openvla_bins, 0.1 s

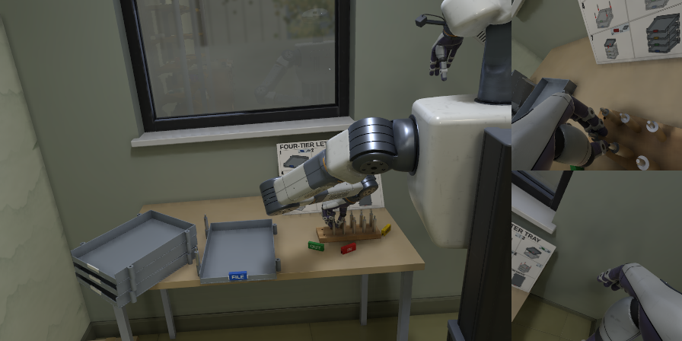R 588 -309 1247, 8 93 36, 15 -37 92, 96, tips 15 -12 123, 21 106 124, 4 106 125, -13 107 122, -28 104 102. L 282 190 1386, 5 92 39, 77 22 -60, 4, tips 16 -37 125, 24 -55 126, 7 -58 127, -10 -40 63, -21 -39 57. Base. Camera 761, -8 -93 -36

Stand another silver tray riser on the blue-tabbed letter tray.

128 128 128 128 128 128 255 128 128 128 128 128 128 128 128 128 128 128 128 128 128 128 127 121 125 128 128 128 0 128 128 128 128 128 128 128 128 128 128 128 127 128 128 127 128 128 128
